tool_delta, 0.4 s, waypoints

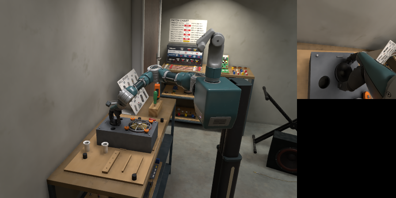R -191 698 1349, 0 100 0, -60 0 80, 65, tips 16 6 124, 23 85 125, 6 86 125, -10 43 56, -22 42 51. Base. Camera 836, 1 37 93, 100 -2 0

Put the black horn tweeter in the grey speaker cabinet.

R500500500500500500506t500497500i500503500m500503500r500499500l501499501 B500500500
